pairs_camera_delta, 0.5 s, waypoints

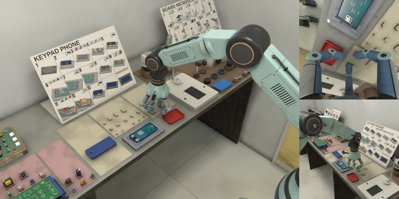R 34 42 1266, 1 75 66, -68 -48 56, 30, tips 0 -23 132, 20 11 133, -20 11 133. Camera 866, 0 -78 -63

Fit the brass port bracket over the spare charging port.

position x=+17 y=-29 z=+51 rotation rx=-0.3 ry=-0.4 rz=-0.3 grip=+1 thumb thumb_x=+0 thumb_y=+0 thumb_z=+0 index index_x=+0 index_y=+0 index_z=+0 middle middle_x=+0 middle_y=+0 middle_z=+0
